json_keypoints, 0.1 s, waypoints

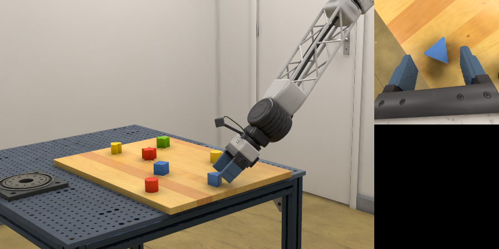R 835 653 58, 67 20 -72, 28 -96 0, 70. Camera 768 2287 562, 10 -97 -22, -100 -10 -2
{"arm": {"points": [754.8, 628.5, 144.1, 822.0, 695.8, 58.2, 847.7, 609.3, 57.8]}}

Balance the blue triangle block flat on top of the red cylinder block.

{"arm": {"points": [774.7, 635.6, 138.6, 842.0, 703.1, 52.9, 868.0, 616.6, 52.8]}}
